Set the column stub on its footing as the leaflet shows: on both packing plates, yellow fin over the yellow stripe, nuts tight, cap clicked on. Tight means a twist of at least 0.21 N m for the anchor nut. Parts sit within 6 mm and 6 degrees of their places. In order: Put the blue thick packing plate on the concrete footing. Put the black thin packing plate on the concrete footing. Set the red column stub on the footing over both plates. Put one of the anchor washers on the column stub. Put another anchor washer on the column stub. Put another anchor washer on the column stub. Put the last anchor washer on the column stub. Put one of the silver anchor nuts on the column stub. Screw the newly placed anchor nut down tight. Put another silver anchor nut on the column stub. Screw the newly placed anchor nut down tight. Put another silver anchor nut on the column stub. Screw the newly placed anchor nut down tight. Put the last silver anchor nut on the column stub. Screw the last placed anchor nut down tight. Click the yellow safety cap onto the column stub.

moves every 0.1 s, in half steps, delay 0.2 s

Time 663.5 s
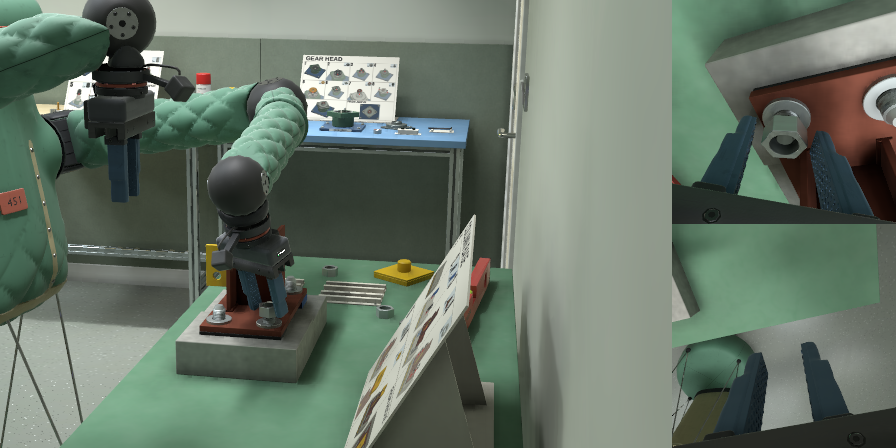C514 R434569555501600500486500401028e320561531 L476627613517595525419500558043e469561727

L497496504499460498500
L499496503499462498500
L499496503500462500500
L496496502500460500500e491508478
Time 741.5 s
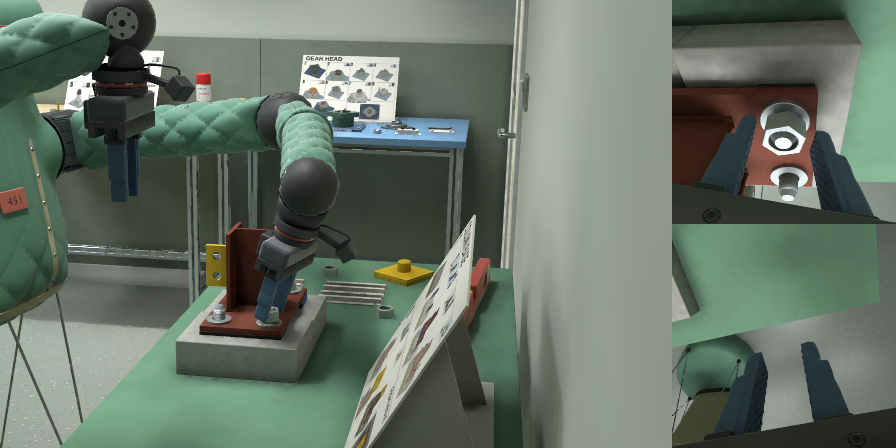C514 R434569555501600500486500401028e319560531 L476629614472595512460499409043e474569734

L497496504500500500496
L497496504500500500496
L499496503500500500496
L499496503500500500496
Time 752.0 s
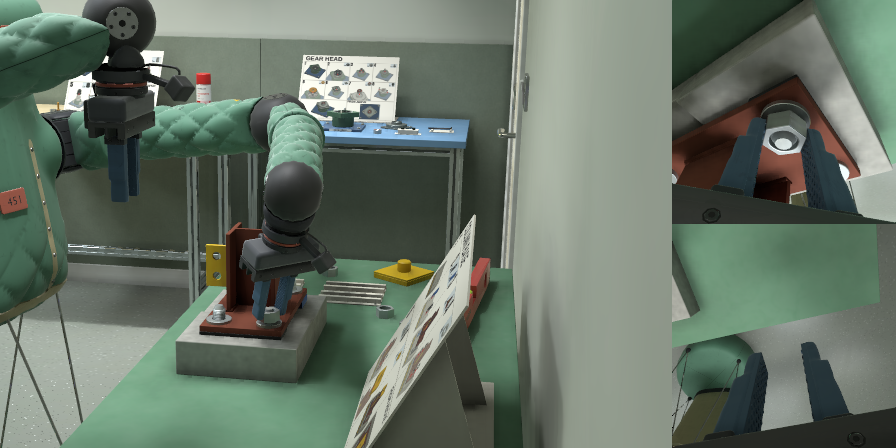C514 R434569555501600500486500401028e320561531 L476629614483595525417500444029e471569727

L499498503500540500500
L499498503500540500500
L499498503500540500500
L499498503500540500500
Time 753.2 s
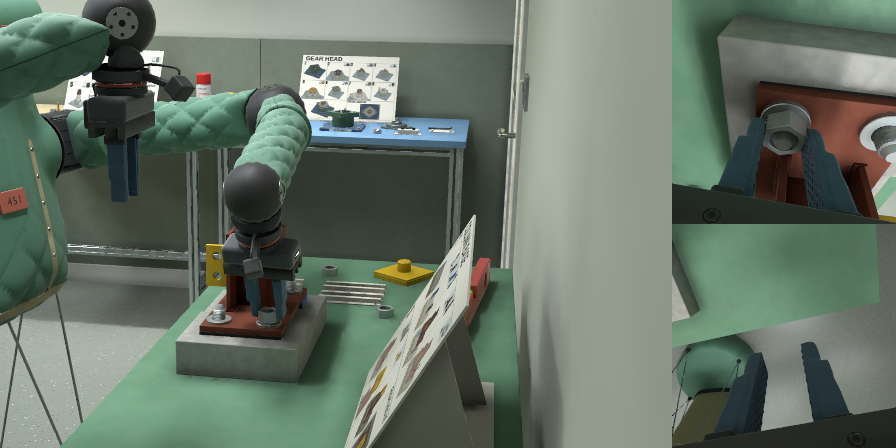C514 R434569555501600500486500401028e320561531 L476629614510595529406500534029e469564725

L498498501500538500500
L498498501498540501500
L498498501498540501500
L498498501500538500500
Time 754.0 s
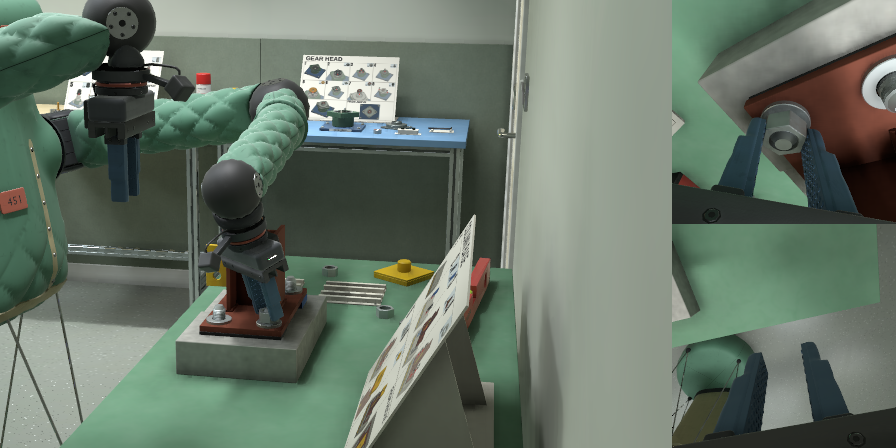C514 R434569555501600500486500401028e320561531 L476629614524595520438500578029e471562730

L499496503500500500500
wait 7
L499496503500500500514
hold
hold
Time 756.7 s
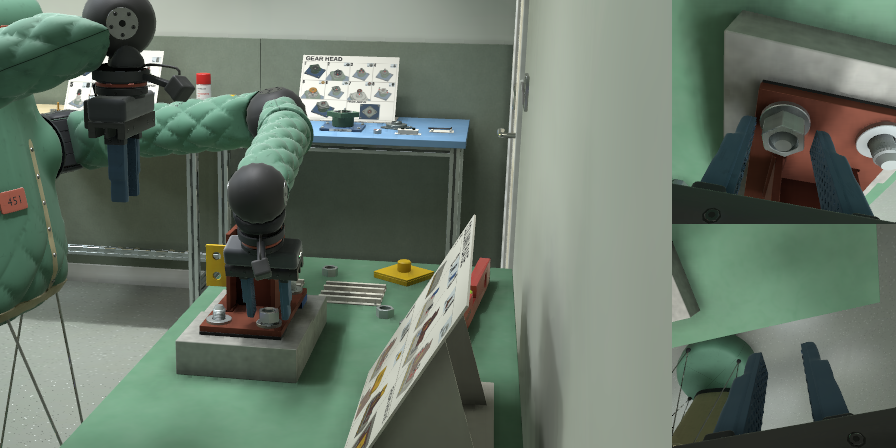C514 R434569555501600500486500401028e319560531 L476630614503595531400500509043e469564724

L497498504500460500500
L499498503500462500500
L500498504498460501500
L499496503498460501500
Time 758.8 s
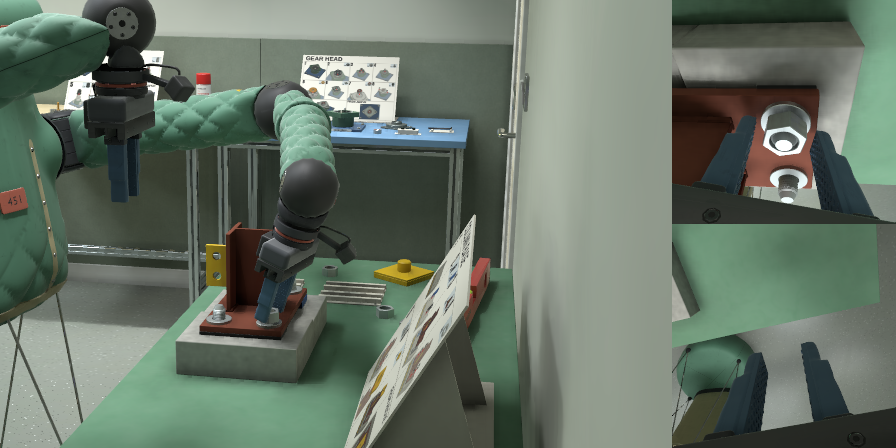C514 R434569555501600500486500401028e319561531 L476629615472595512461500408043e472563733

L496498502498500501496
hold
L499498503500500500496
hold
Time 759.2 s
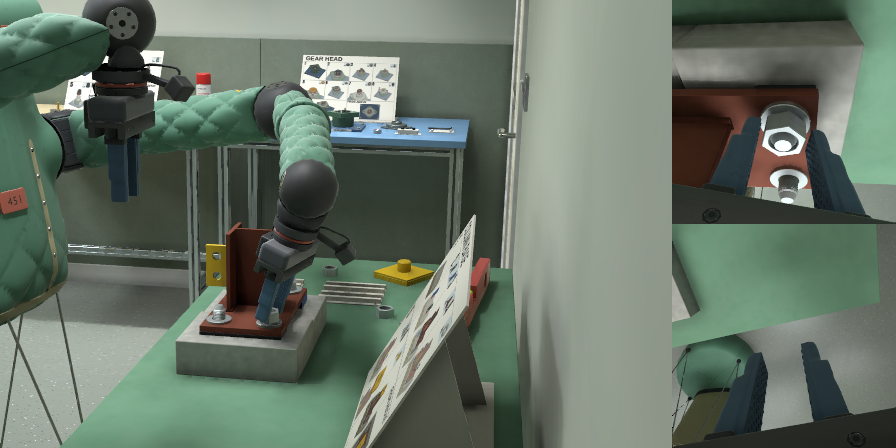C514 R434569555501600500486500401028e319561531 L475629614472595512460500408036e472564733

L497496504500500500496
hold
L497496504499500498496
hold
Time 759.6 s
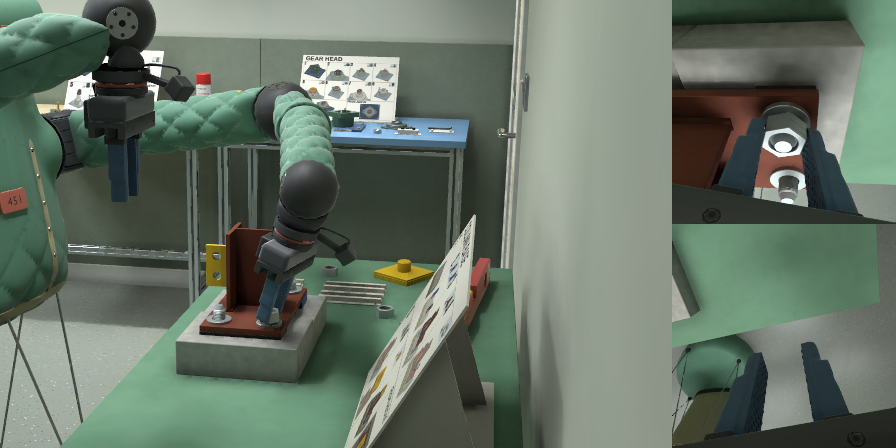C514 R434569555501600500486500401028e319561531 L476630614471595512460500408030e472564733

hold
hold
L497496504500518500500
L497496504500534500500
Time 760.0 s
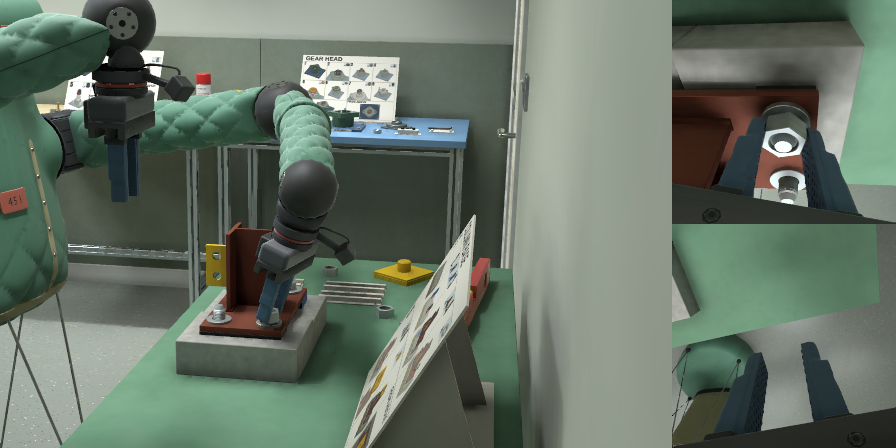C514 R434569555501600500486500401028e319561531 L476630614472595512460500408029e472563733

L496496502500540500500
L496496502500540500500
L497496504500542500500
L497496504500540500500
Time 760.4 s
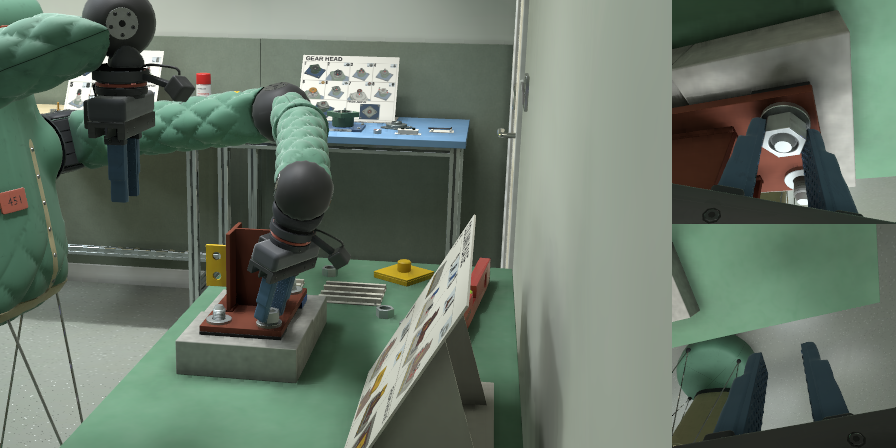C514 R434569555501600500486500401028e319561531 L476630614476595519437500423029e471564730

L497496504500540500500
L496496502500540500500
L496496502500540500500
L496496502500540500500
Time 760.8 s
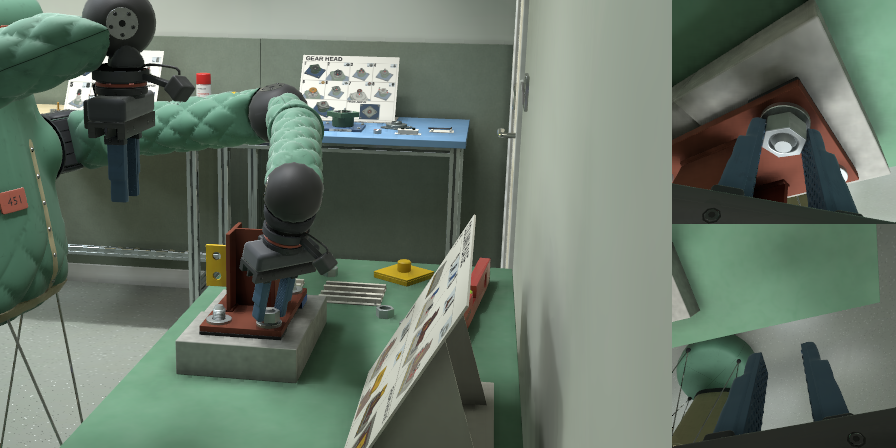C514 R434569555501600500486500401028e319561531 L476630614482595524419500441029e470564727

L496496502500540500500
L496496502500542500500
L496496502500542500500
L496496502500540500500
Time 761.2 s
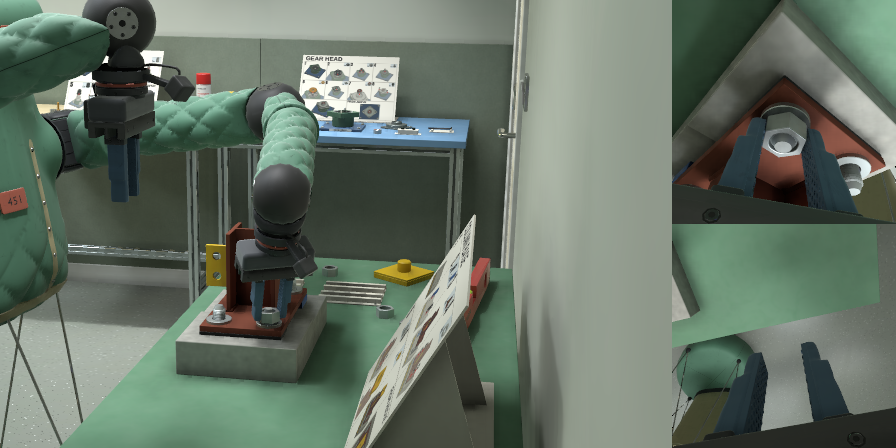C514 R434569555501600500486500401028e319561531 L476630614490595529405500468029e469563725

L496496502500540500500
L496498502500540500500
L496498502500540500500e492500484
L496498502500540500500
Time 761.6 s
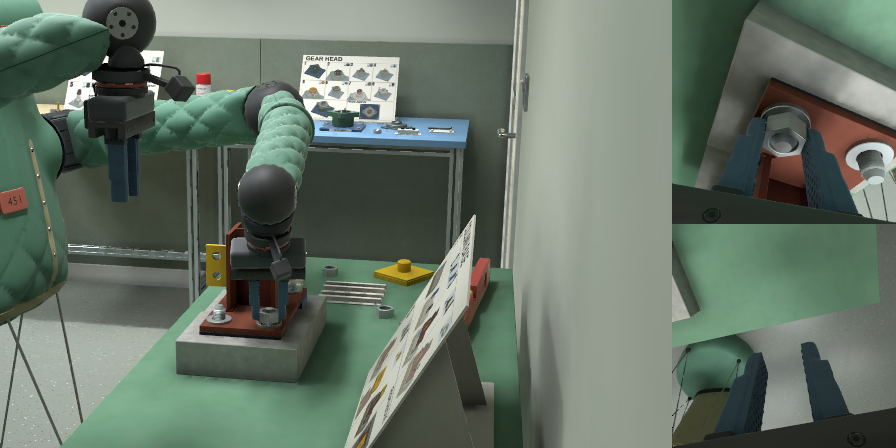C514 R434569555501600500486500401028e319561531 L476630614499595530400500497029e468562724

L496498502500542500500
L496498502500540500500
L495496503500540500500
L495496503500540500500
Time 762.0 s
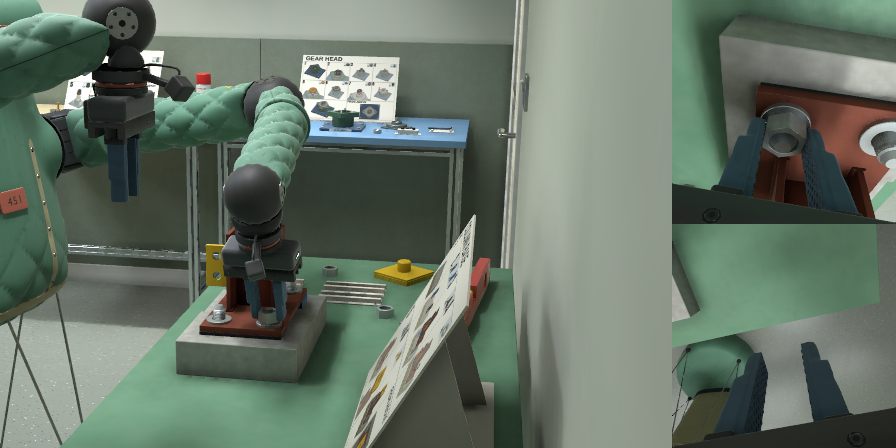C514 R434569555501600500486500401028e319561531 L476630614509595529404500527029e468560724

L496496502501542502500
L496496502501540502500
L496496502500540500500
L496498502500542500500
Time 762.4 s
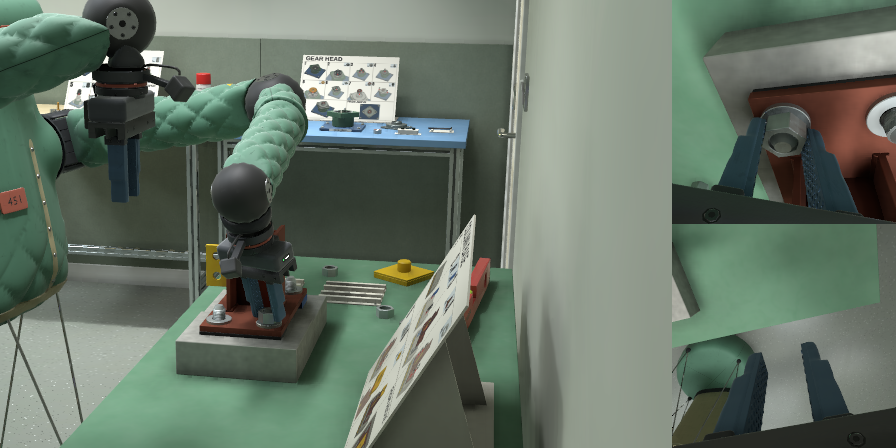C514 R434569555501600500486500401028e319561531 L476630614517595526416500554029e468559726

L496498502501540502500
L496498502501538502500
L495498503500524500500
hold
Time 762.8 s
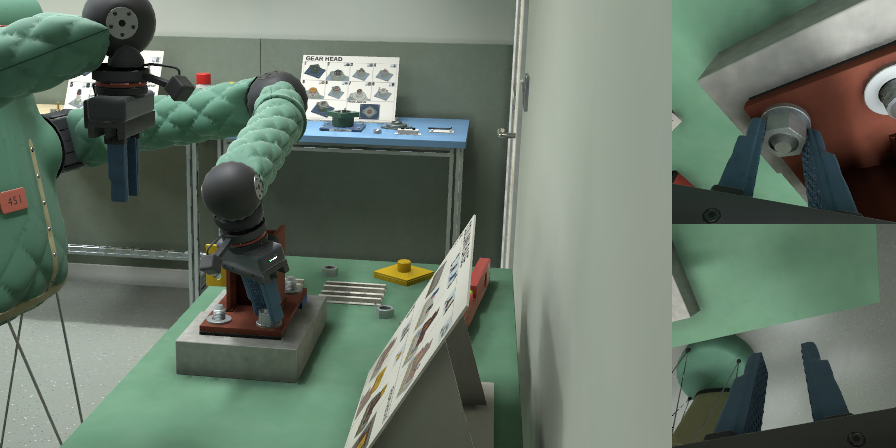C514 R434569555501600500486500401028e319560531 L476630614524595520435500576029e469558729

hold
hold
L497496504
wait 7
L499496503500500500514
hold
hold
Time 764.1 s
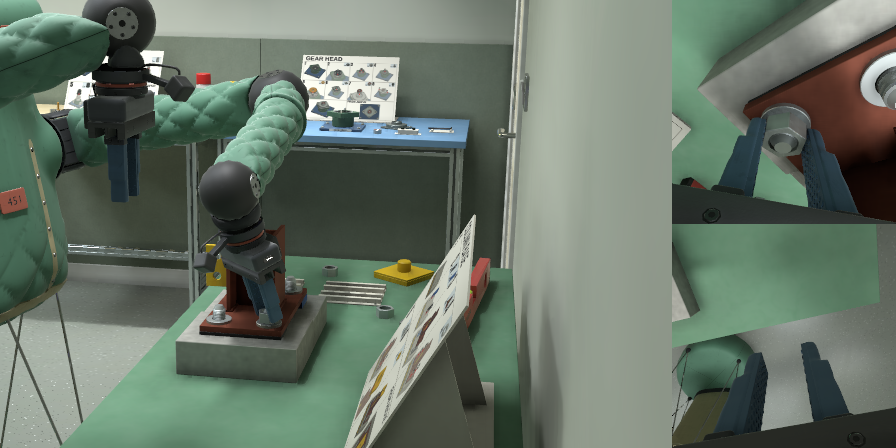C514 R434569555501600500486500401028e319560531 L476630614525595518441500580029e470558730

hold
L497498504500496500500
L495498503501482502500
L494498501498468501500
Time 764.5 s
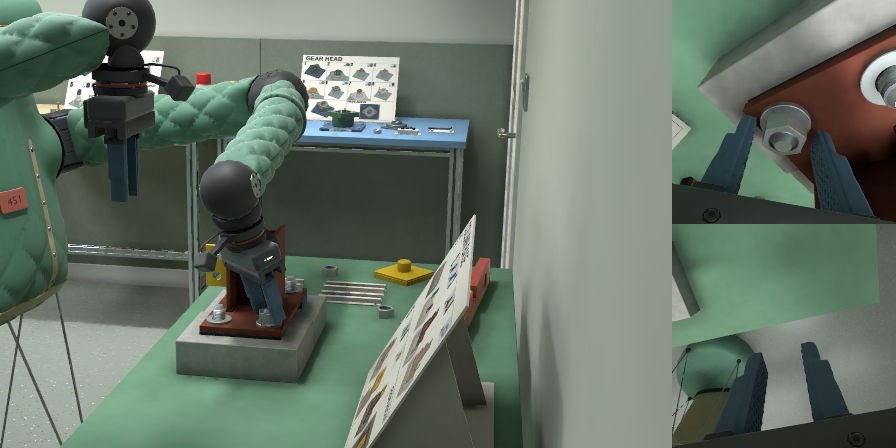C514 R434569555501600500486500401028e319560531 L476630614525595518441500580043e470558730

L496498500498462501500
L499496503500460500500
L500496504500460500500
L500496504500460500500
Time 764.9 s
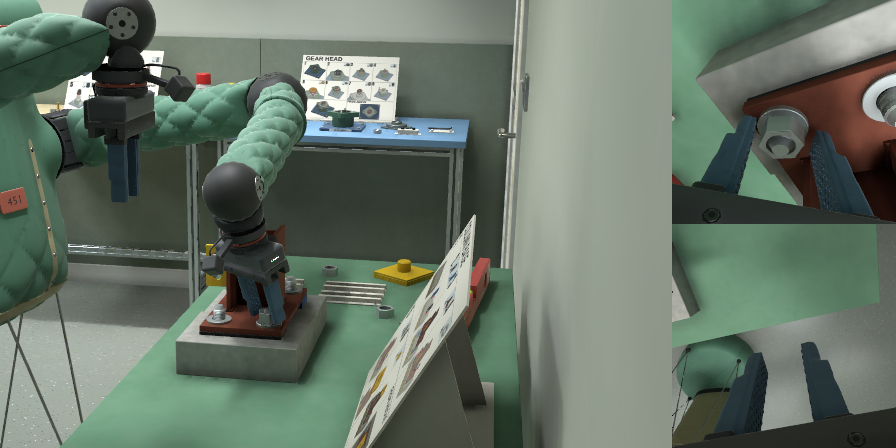C514 R434569555501600500486500401028e319560531 L476630613520595522426500567043e469559728

L499496503500460500500
L498496501500462500500
L497496504500462500500
L497498504500462500500
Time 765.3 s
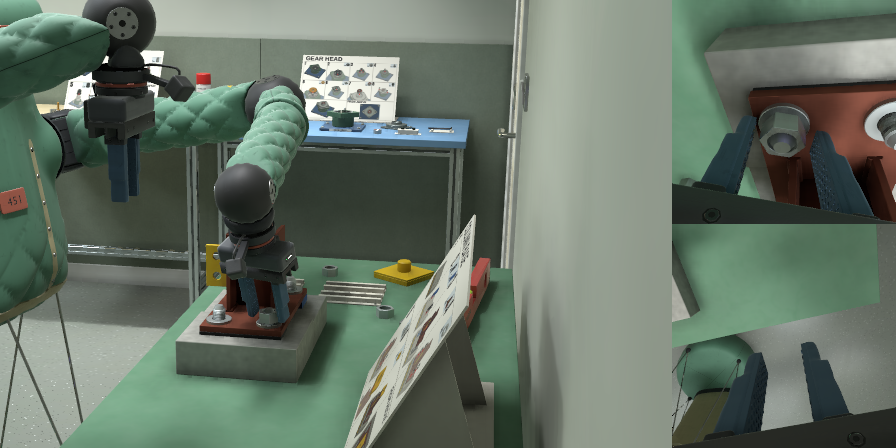C514 R434569555501600500486500401028e319560531 L476630614513595528409500542043e468560726

L497498504500460500500
L499498503500460500500
L499496503500460500500
L497496504500460500500
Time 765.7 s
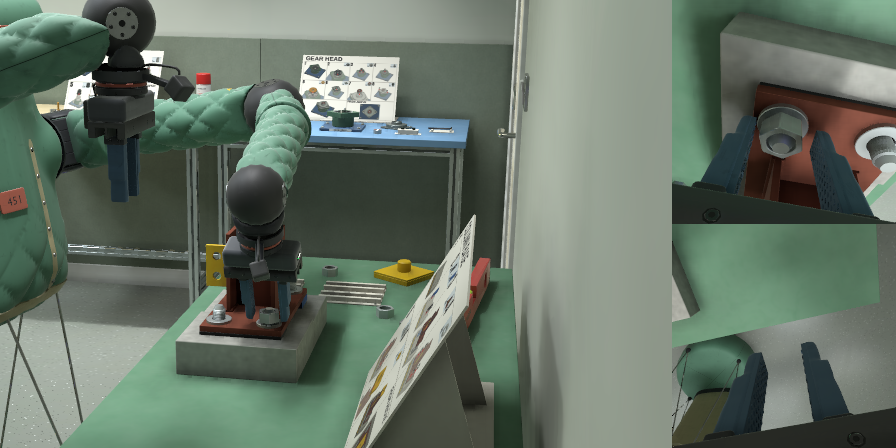C514 R434569555501600500486500401028e319560531 L476630614504595530401500513043e468562724

L497496504500462500500
L499496503500460500500
L499496503499460498500
L499496503500462500500
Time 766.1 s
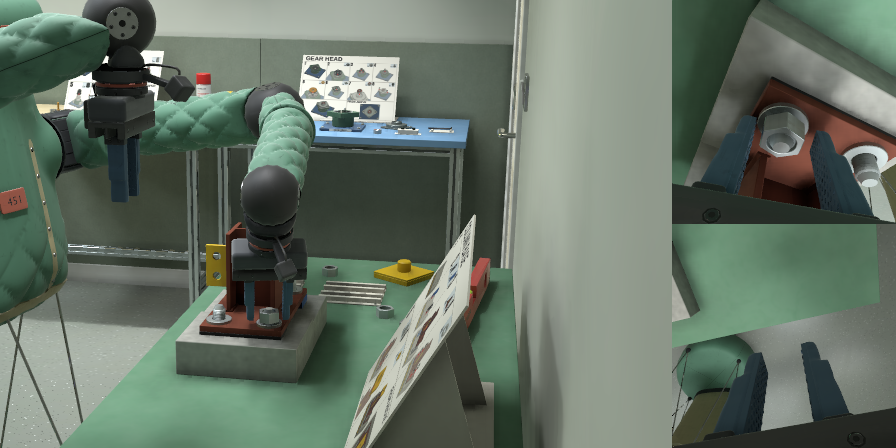C514 R434569555501600500486500401028e319560531 L476630614495595530401500484043e469563724

L499496503500460500500
L497496504498460501500
L496498502498460501500
L496498502500460500500
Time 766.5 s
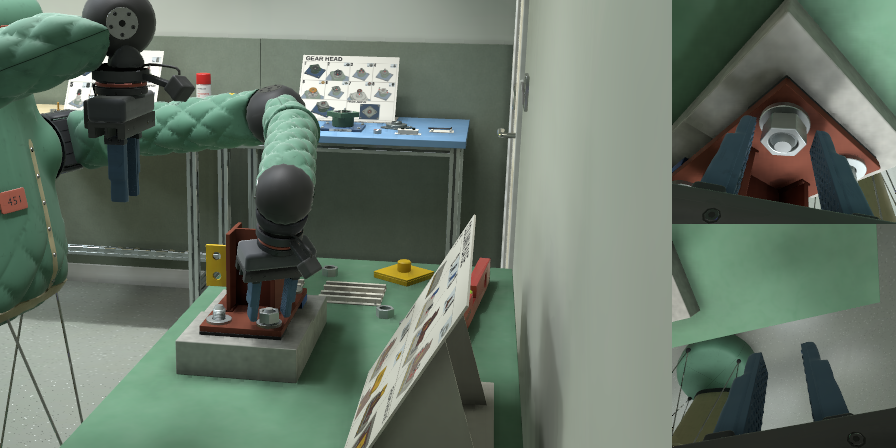C514 R434569555501600500486500401028e319560531 L476630614486595528410500455043e469565725

L497498504500462500500e499508494
L500496504500460500500
L499496503500460500500
L498496501500462500500
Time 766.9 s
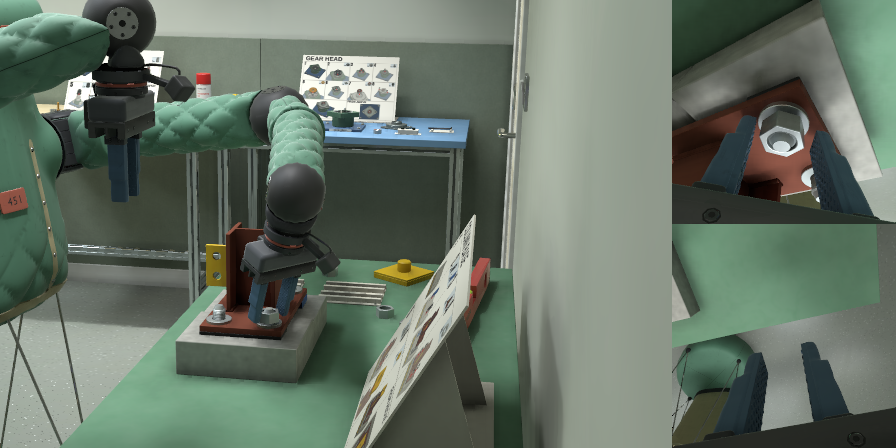C514 R434569555501600500486500401028e319561531 L476630614479595522428500431043e471565728

L496496502500460500500
L499496503500464500500
L499496503498478501500
hold
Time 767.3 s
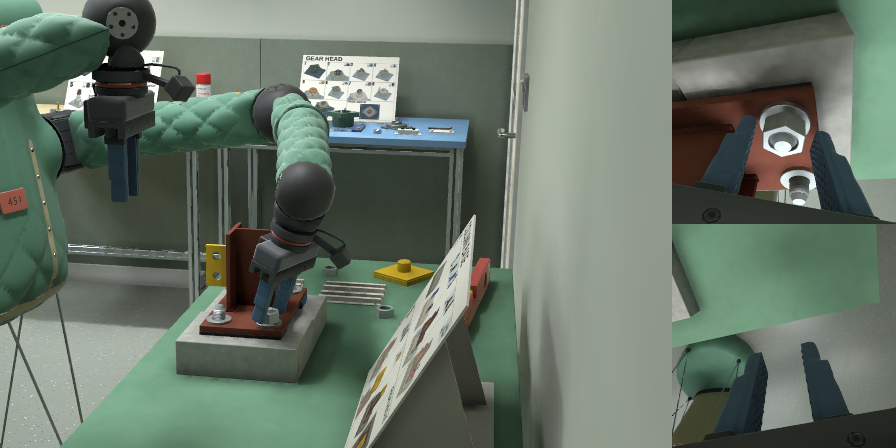C514 R434569555501600500486500401028e319561531 L475630614473595515451500413043e472565732

hold
L496498502500500500496
L497498504500498500500
hold
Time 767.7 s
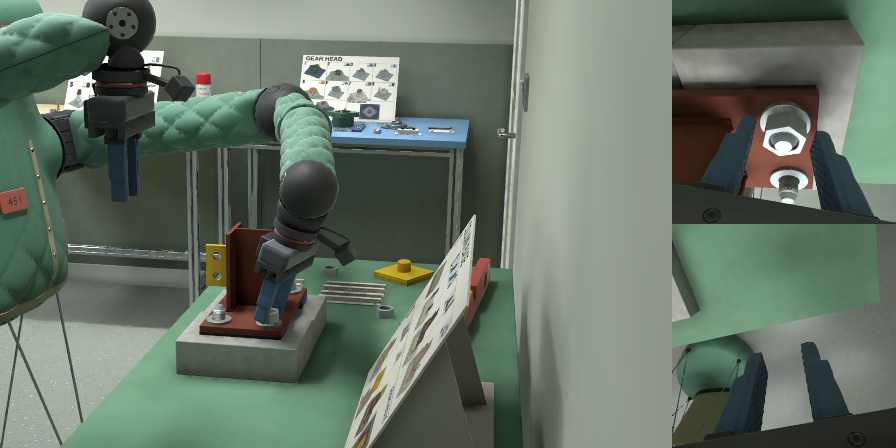C514 R434569555501600500486500401028e319561531 L475630615471595512460499408043e473565733

L499496503499500498496
hold
L497496504500500500496
hold
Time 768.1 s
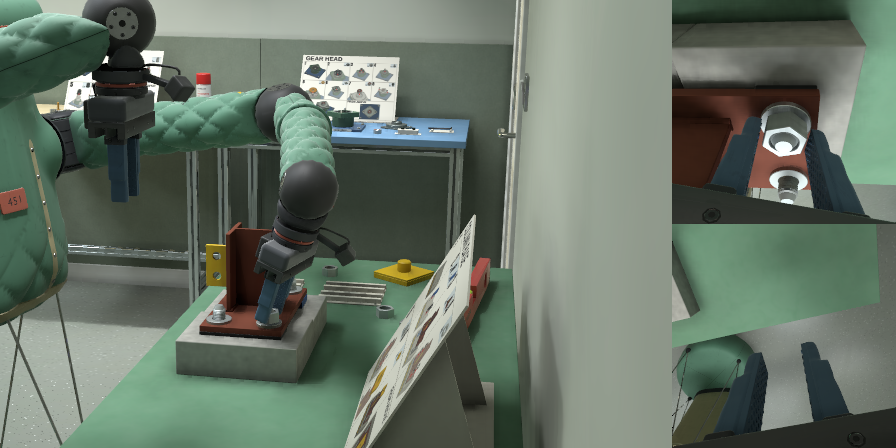C514 R434569555501600500486500401028e319561531 L475630615472595511461499408036e473565734

L499496503500500500496
hold
L499496503500500500496
hold
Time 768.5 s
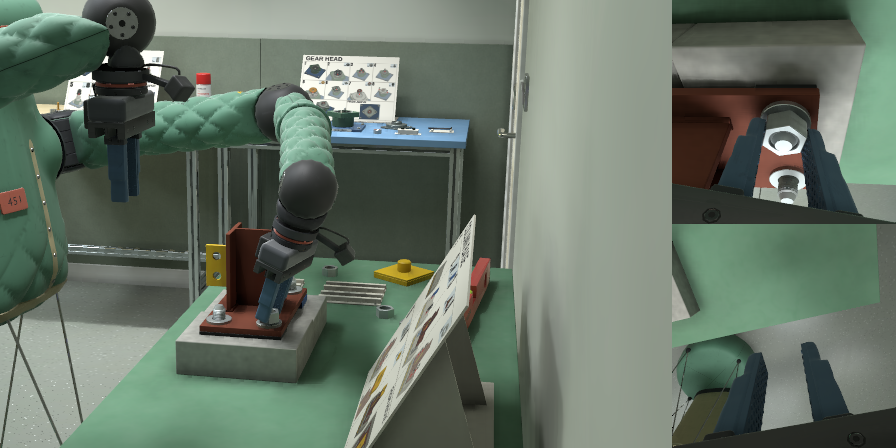C514 R434569555501600500486500401028e319561531 L475630615472595511461499408030e473565734

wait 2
L499498503500516500500
L499498503500532500500
L499498503500540500500
L498498501500542500500
L499498503500540500500
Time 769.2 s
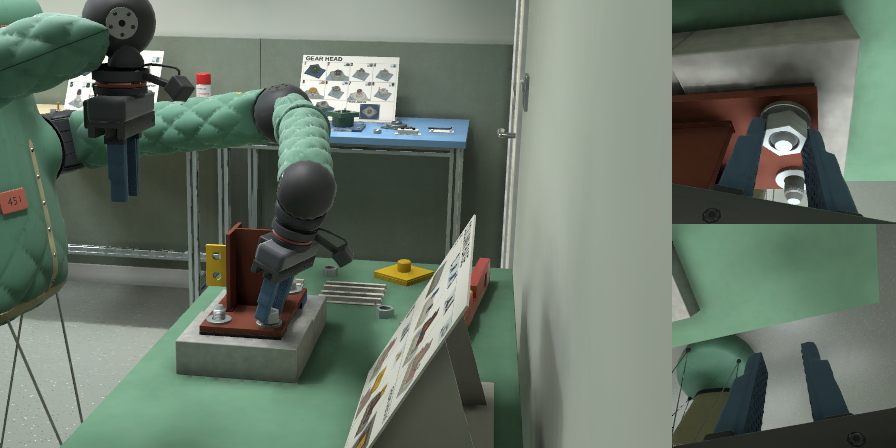C514 R434569555501600500486500401028e319561531 L475630615473595515450499413029e472565732

L498498501500540500500
L499498503500540500500
L498498501499540498500
L498498501499542498500
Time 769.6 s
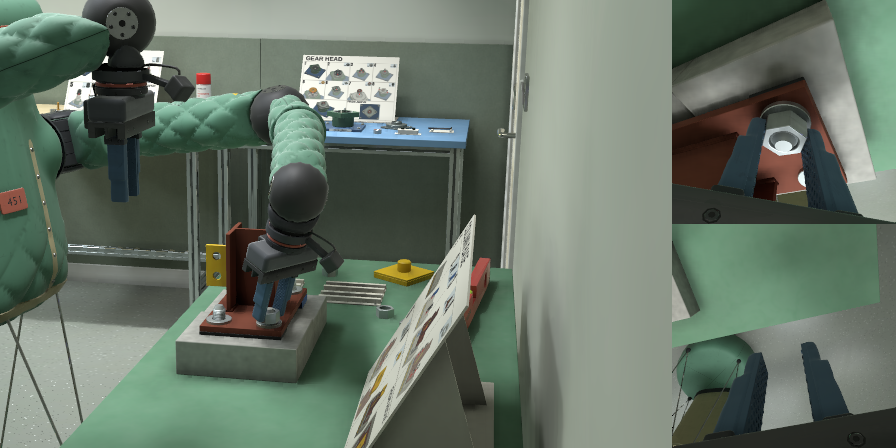C514 R434569555501600500486500401028e320561531 L476630615480595523424500435029e470565727

L498498501498540501500
L498498501498540501500
L498498501498540501500
L498498501500540500500
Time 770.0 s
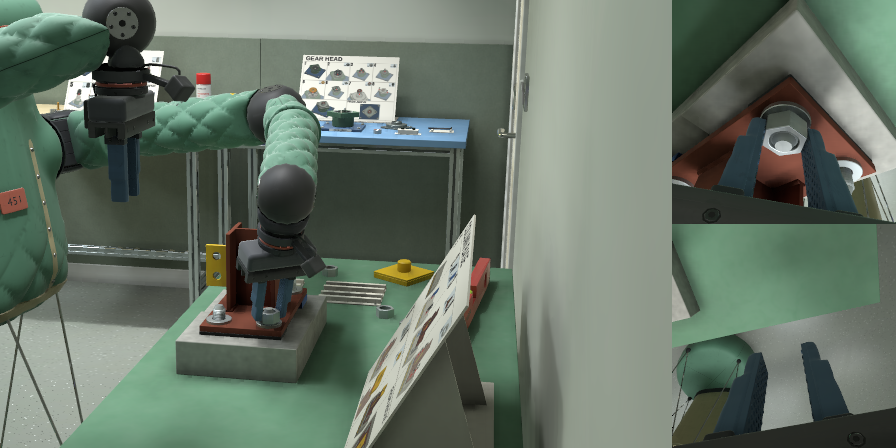C514 R434569555501600500486500401028e320561531 L476630615487595528410500456029e469565726

L498498501500540500500
L498498501498540501500
L496498502498540501500
L496498502498542501500
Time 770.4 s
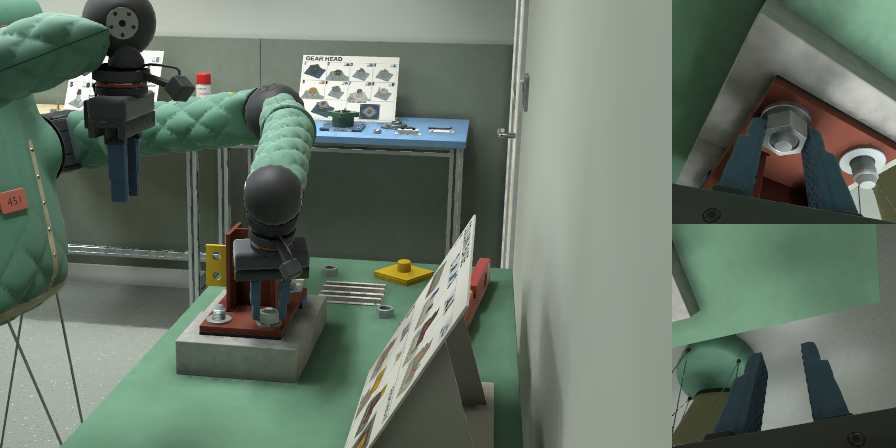C514 R434569555501600500486500401028e320561531 L476630615495595531401500485029e469564724

L496498502498540501500
L496498502498540501500e495502487
L496498500500540500500
L496498500500540500500
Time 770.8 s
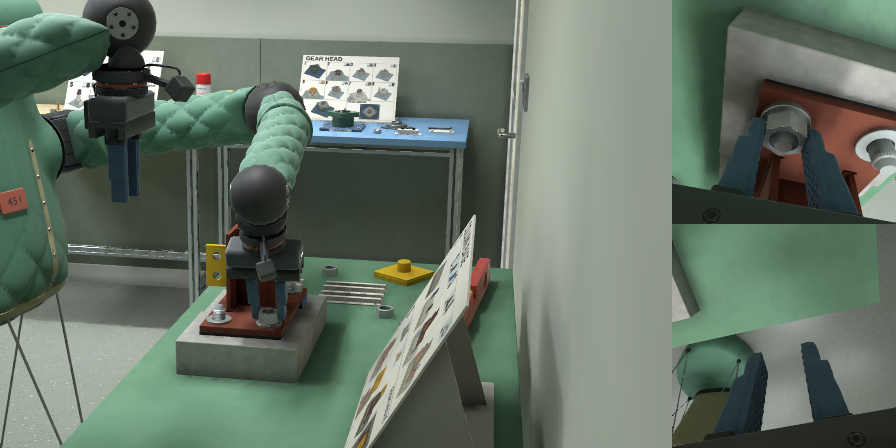C514 R434569555501600500486500401028e319561531 L476630614506595530402500518029e468562725

L496498500498540501500
L494498501498542501500
L494498501498542501500
L494498501498540501500
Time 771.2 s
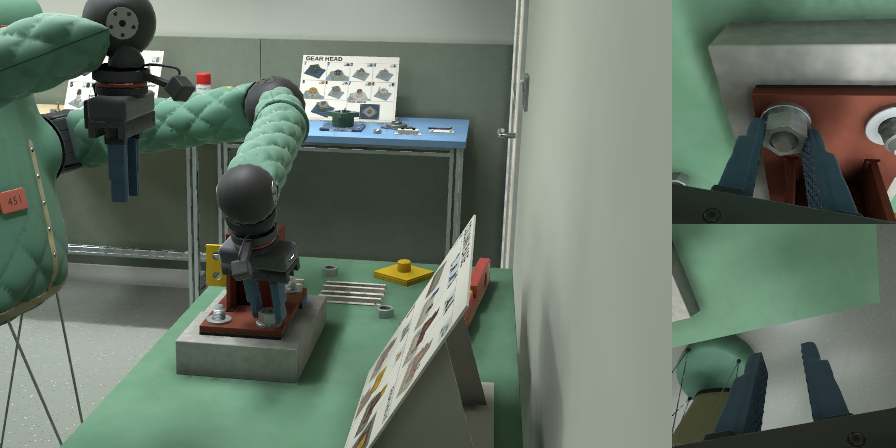C514 R434569555501600500486500401028e319561531 L476630614513595528410500543029e469560726

L494498501500540500500
L494498501501540502500
L494498501499538503500
L492498502499524503500
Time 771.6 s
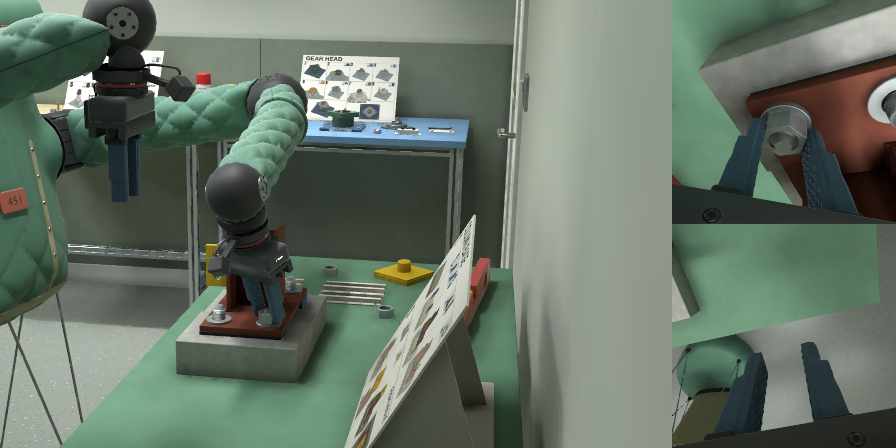C514 R434569555501600500486500401028e319561531 L476630614522595522427501568029e469559728

hold
hold
L497496504500500500500
hold
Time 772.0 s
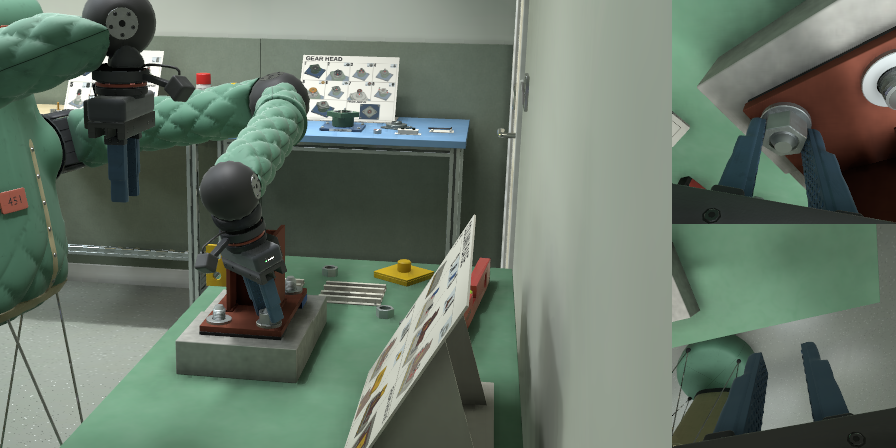C514 R434569555501600500486500401028e319561531 L476630614525595518440500580029e470559730

hold
hold
L499496503
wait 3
L499496503500500500515
L499496503500500500513
hold
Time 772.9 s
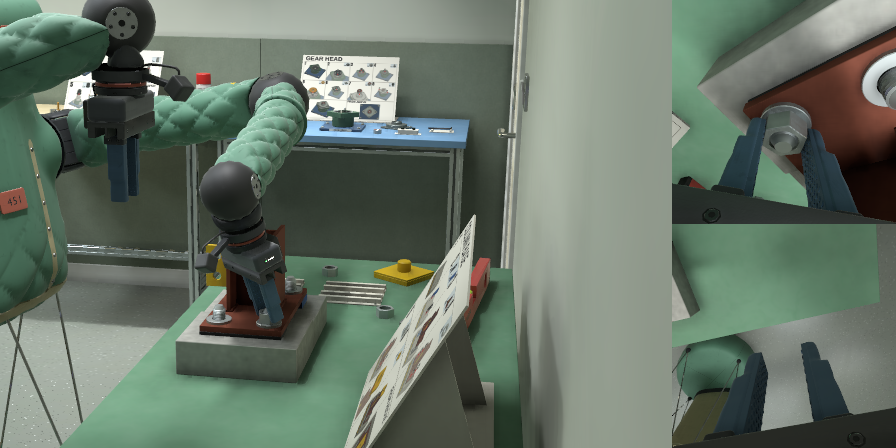C514 R434569555501600500486500401028e319560531 L476630614525595518440500580029e470559730

hold
L497498504
L495498503500490500500
L494498501499474503500
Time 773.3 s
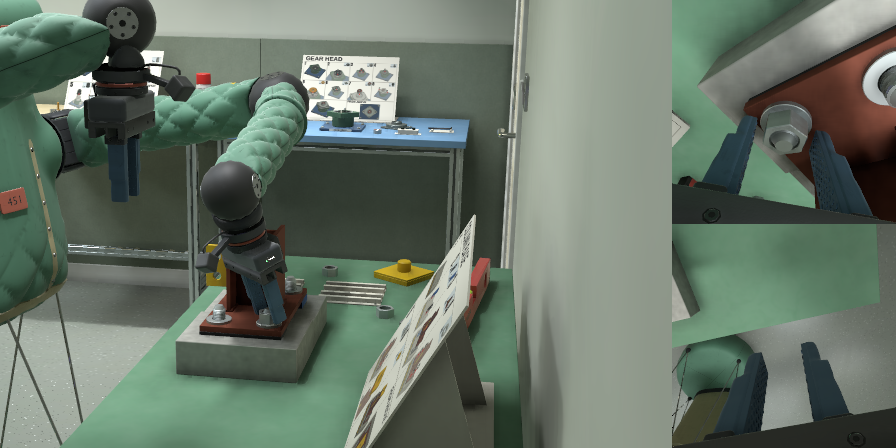C514 R434569555501600500486500401028e320560531 L477630614525595519440500580042e470559730

L494498501499464503500
L496496502500460500500
L497496504500460500500
L499496503500460500500
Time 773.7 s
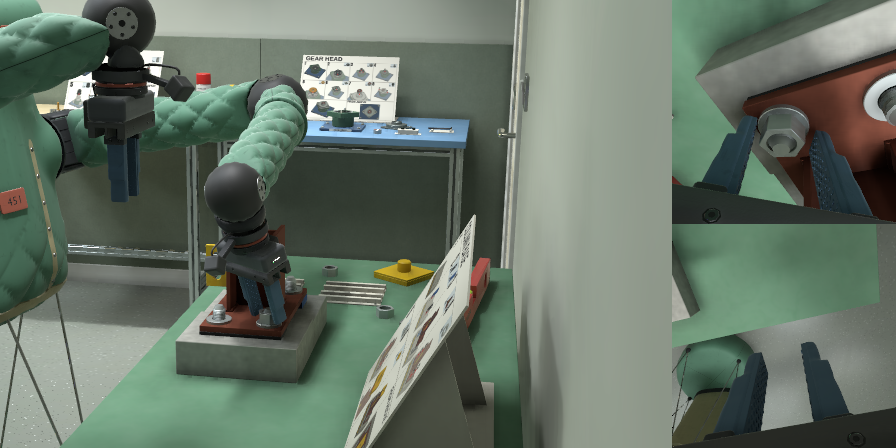C514 R434569555501600500486500401028e319561531 L476630614519595524423500563042e469560727

L500498504500460500500
L497496504500460500500
L497496504500462500500
L497496504500460500500
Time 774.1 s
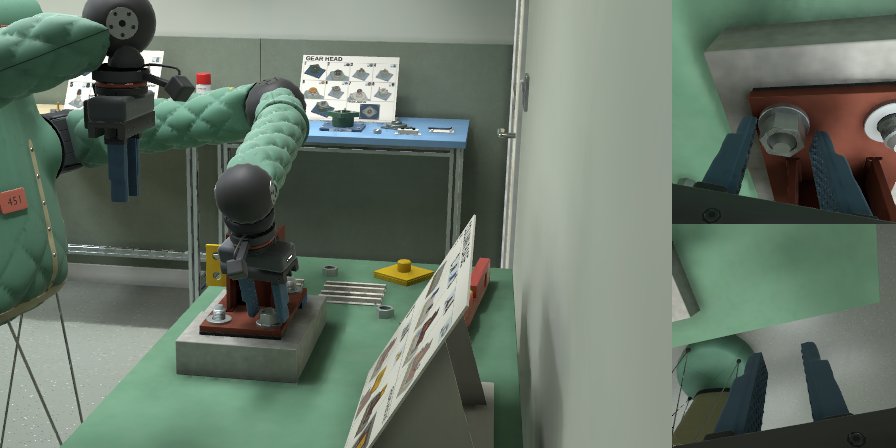C514 R434569555501600500486500401028e320560531 L476630614512595528409500541042e469561726

L497498504499460498500
L499498503499460498500
L499496503500462500500
L496496502500462500500
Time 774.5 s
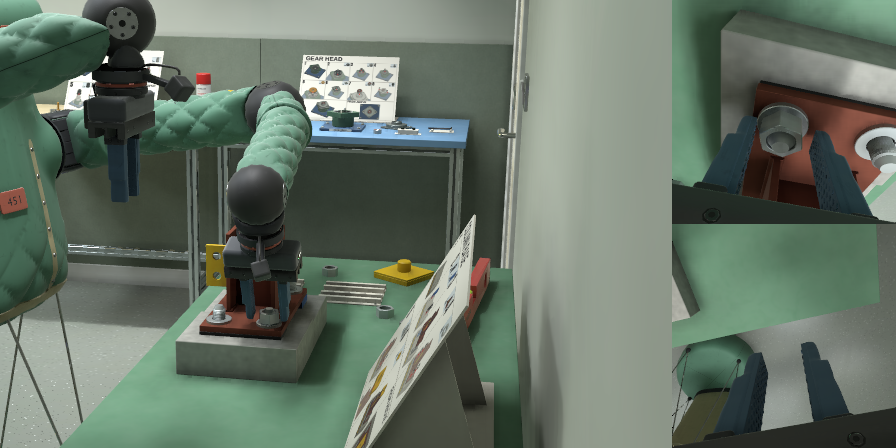C514 R434569555501600500486500401028e319560531 L476630614504595530401500512042e469563725

L498496501500460500500
L499498503500460500500
L499498503500460500500
L499498503500460500500
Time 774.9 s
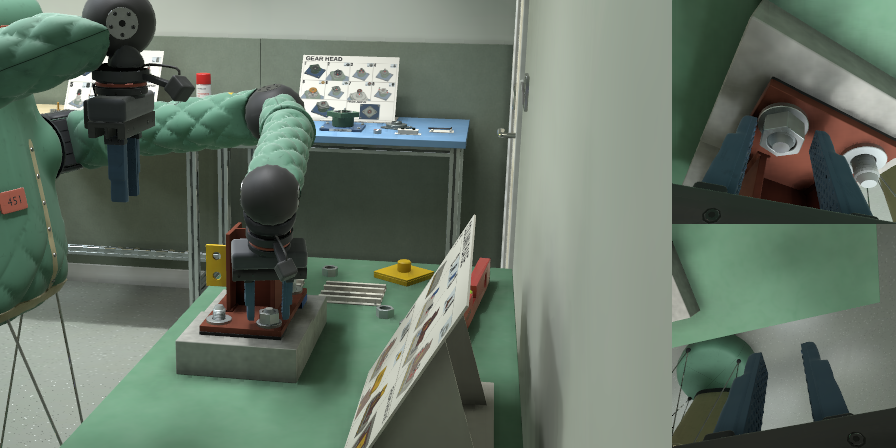C514 R434569555501600500486500401028e319560531 L476630614495595530402500483042e469564724

L499496503498460501500
L496496502498462501500
L496496502500462500500
L496498502500460500500
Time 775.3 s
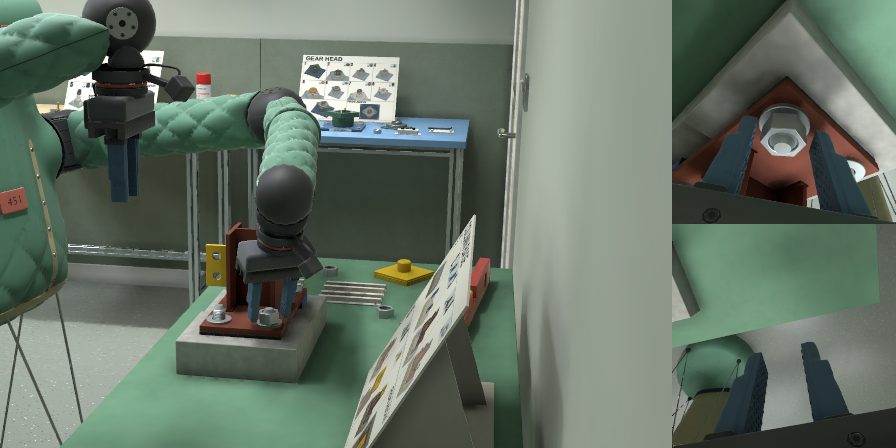C514 R434569555501600500486500401028e319560531 L476630614486595527411500454042e470566726

L499498503500458500500
L499496503500460500500
L499496503500462500500e499506498
L497496504500462500500
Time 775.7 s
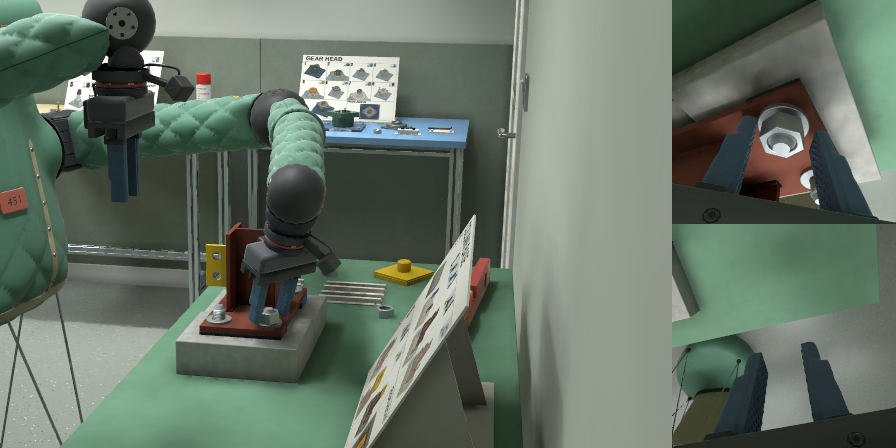C514 R434569555501600500486500401028e319561531 L476630614478595522429500430042e471567728

L497496504500460500500
L497496504498460501500
L499496503498470501500
hold
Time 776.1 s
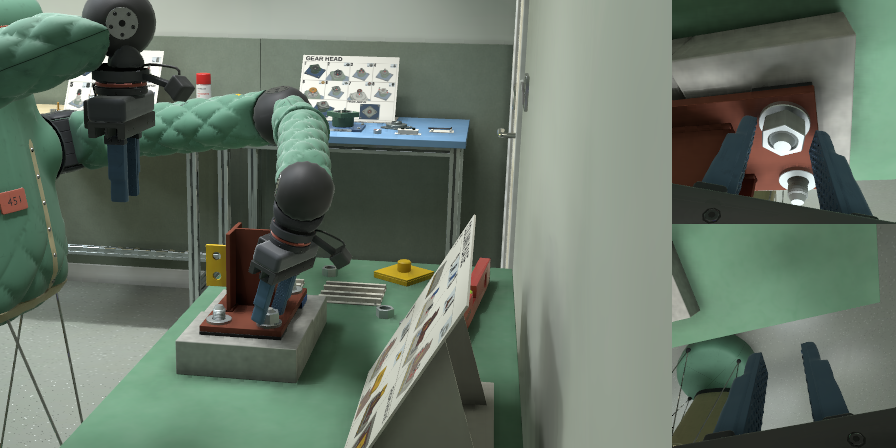C514 R434569555501600500486500401028e319561531 L475630615473595515452500412042e472566731

hold
hold
hold
L499498503500500500496
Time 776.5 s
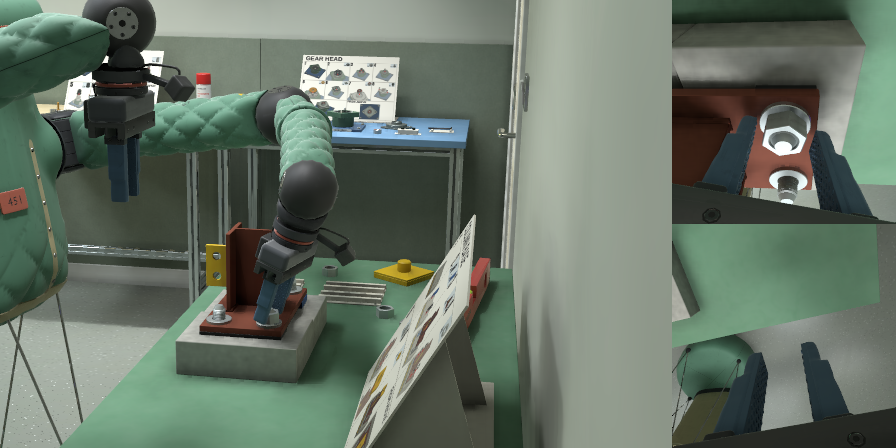C514 R434569555501600500486500401028e319561531 L475630615471595511461499408042e473566734

hold
hold
L497496504500500500496
hold
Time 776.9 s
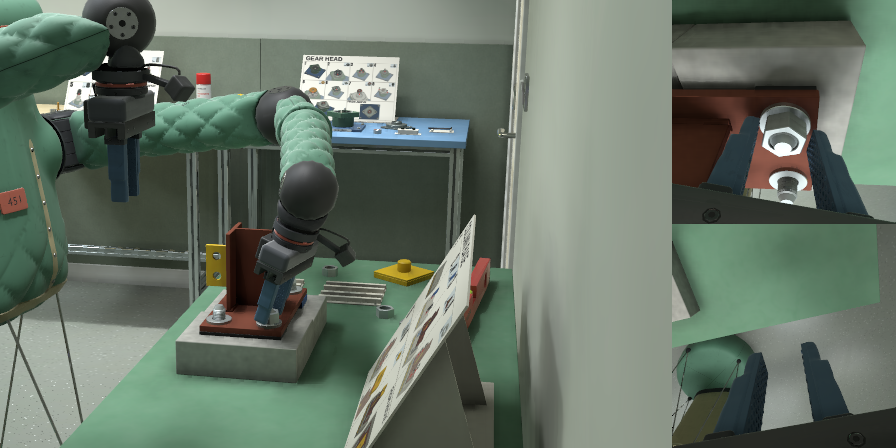C514 R434569555501600500486500401028e319561531 L475630615471595512461499408038e473566734

L499496503499500498496
hold
L497498504500500500496
L497498504
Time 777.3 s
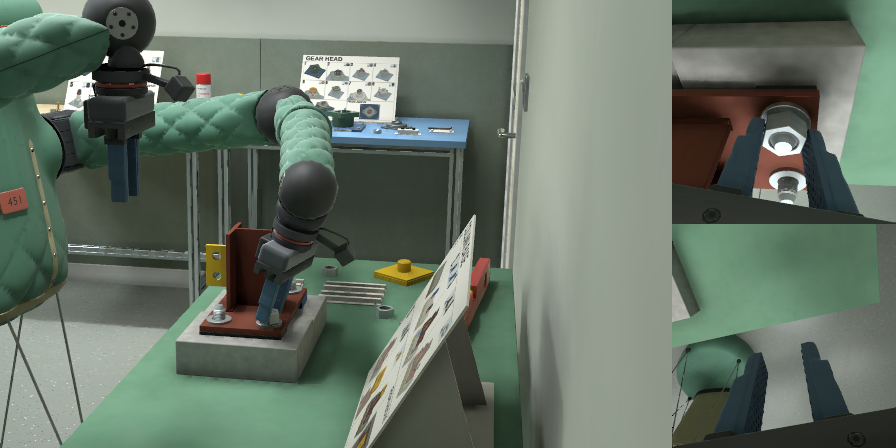C514 R434569555501600500486500401028e319561531 L475630615472595511461499408030e473566734

L497498504500500500496
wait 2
L497498504500516500500
L497498504500532500500
L496498502500540500500
L496500502500540500500
